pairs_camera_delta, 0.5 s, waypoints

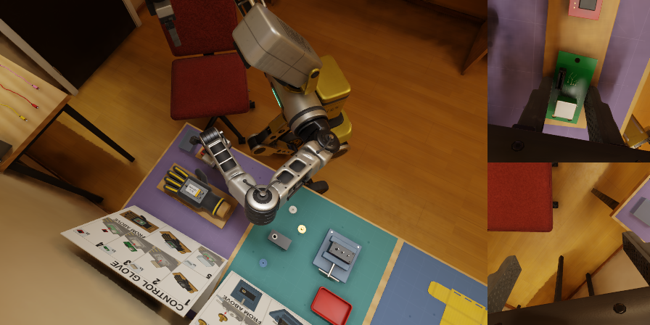R -233 -437 883, 8 36 93, 32 87 -36, 110. L -88 -2 1053, 8 36 93, 59 -77 24, 35. Base. Camera 1778, -8 -36 -93

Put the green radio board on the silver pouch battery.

R: position x=+0 y=+0 z=+0 | L: position x=-5 y=-9 z=-29 rotation rx=+0.0 ry=+0.0 rz=-0.1 grip=-10 | base forward=+0 left=+0 turn_left=+0.0
